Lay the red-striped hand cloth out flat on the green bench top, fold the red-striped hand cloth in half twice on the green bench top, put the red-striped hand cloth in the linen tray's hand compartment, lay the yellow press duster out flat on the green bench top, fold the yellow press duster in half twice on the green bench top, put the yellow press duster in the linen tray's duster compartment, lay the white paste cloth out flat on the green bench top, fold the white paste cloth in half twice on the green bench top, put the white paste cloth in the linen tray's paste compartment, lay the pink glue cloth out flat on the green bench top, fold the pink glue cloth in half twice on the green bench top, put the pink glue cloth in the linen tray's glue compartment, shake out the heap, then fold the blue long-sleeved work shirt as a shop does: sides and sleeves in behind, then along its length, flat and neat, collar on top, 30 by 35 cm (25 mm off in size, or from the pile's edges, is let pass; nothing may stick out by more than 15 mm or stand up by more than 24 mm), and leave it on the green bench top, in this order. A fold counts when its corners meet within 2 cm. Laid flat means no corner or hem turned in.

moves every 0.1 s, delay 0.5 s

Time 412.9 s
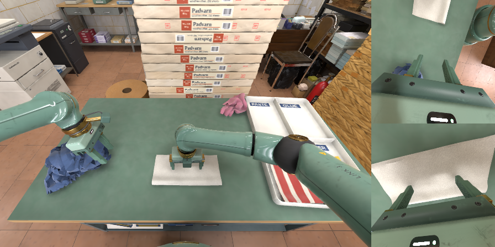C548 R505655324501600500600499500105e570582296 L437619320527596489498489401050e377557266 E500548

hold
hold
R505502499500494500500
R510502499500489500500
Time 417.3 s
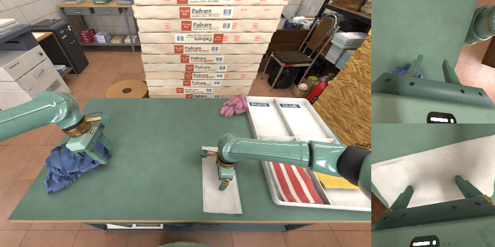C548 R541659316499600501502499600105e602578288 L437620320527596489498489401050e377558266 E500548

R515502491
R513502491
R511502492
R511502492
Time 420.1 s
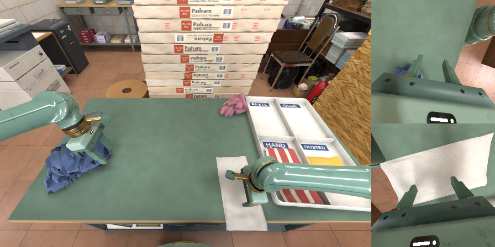C548 R558651295496598519500481598084e626572268 L436620320527596489498489401050e377557266 E500548

R499500478515500502500
R498509480514499502495e499512484
R498513481514498502500
R499514481514498502495
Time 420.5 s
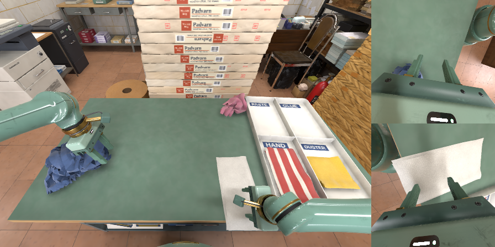C548 R558648284492591540500460591069e631574256 L436620320527596489498489401050e377557266 E500548

R499513481514499502500
R498512482512499502500
R498507489508499501500
hold
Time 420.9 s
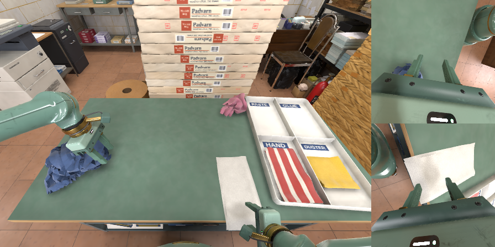C548 R558650276489582556500444583060e631577250 L436620320527596489498489401050e377557266 E500548

hold
hold
R501505502500500500505
R501509503500500500503
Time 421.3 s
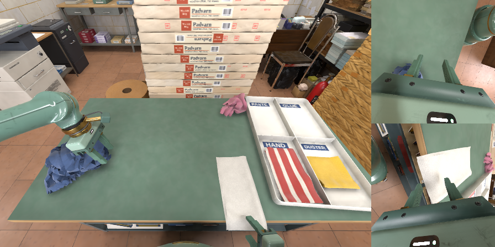C548 R557656269486570570501429571055e629584243 L436619320527596489498490401050e377557267 E500548

R501512503
R501512503
R501509505
R500506508
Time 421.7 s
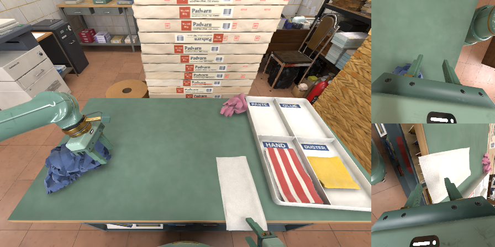C548 R557656268486569571501428570055e628585242 L436619320527596489498490401050e377557266 E500548

R500504510
R500504510500500500497
R500502511e499498509
R500498512500500500493
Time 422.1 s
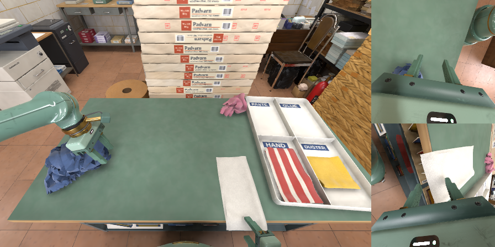C548 R557661271486569571501428570058e627586243 L436619320527596489498489401050e377557266 E500548

R500495506
R500493498500500500492
R500491494
R501491494500500500491
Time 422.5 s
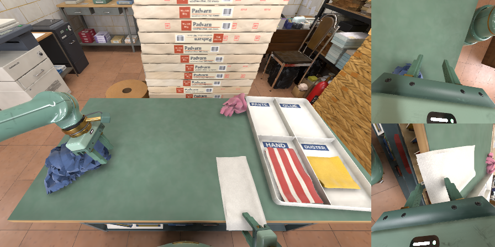C548 R557663275486569571501428570055e626586246 L436620320527596489498490401050e377557266 E500548

R500494496
R500496498500500500492
R500496500
R500497500
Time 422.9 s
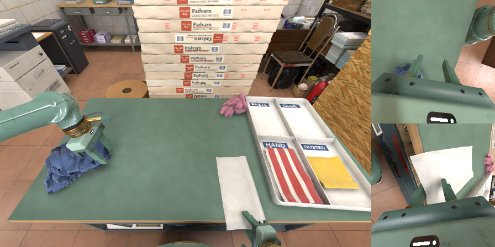C548 R557661276486569571501428570040e627585247 L436620320527596489498489401050e377558266 E500548

R500498500
hold
hold
R500500500500500500492
